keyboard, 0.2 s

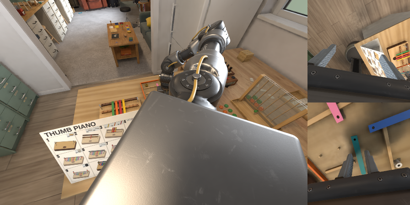R 79 661 547, 0 100 0, 99 0 11, 29. L -568 218 59, 0 100 0, 41 0 91, 110. Head -66 52. Camera 1468, 0 79 62, 100 0 0

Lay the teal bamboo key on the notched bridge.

R> f5 x4
